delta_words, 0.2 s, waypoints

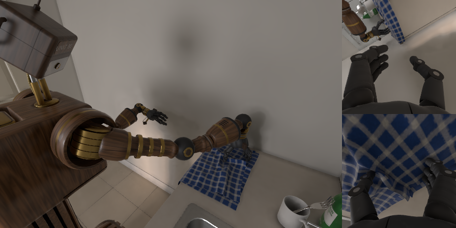R 352 641 709, 1 100 0, 98 -1 19, 112, tips 0 -66 145, 23 64 147, 0 64 147, -23 64 146. L -58 587 1033, 84 27 -46, 4 82 56, 49, tips 0 34 145, 23 -33 147, 0 -32 147, -23 -33 147. Camera 1569, -1 45 89, 100 2 0

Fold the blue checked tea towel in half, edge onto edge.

R right 2 down 3 ccw 1 open 6t500497500i500503500m500503500r500505500 L right 0 ccw 1 close 1t500500500i500500500m500500500r500500500
